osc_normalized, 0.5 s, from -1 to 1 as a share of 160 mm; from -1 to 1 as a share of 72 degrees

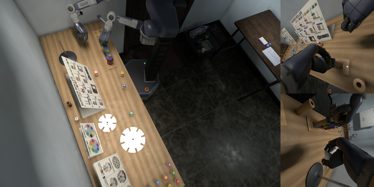R 583 -8 134, 25 44 -86, -86 50 0, 32, tips 15 23 124, 24 70 125, 6 71 126, -10 40 66, -22 39 60. L 400 21 137, -1 -1 -100, -54 -84 1, 16, tips 17 -32 124, 23 -61 125, 6 -63 125, -10 -40 63, -21 -39 56. Base. Camera 304 948 1393, -14 -34 -93, -99 6 13

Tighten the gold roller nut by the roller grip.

[0.000, 0.000, 0.000, 0.000, 0.000, 0.000, 0.33, 0.000, 0.000, 0.000, 0.000, 0.000, 0.000, 0.000, 0.000, 0.000, 0.000, 0.000, 0.000, 0.000, 0.000, 0.000, -0.006, 0.007, -0.002, -0.005, 0.002, -0.816, 0.98, -0.008, -0.005, -0.004, 0.000, 0.000, 0.000, 0.000, 0.000, 0.000, 0.001, -0.002, -0.017, -0.006, -0.007, -0.021, 0.000, 0.000, 0.000]
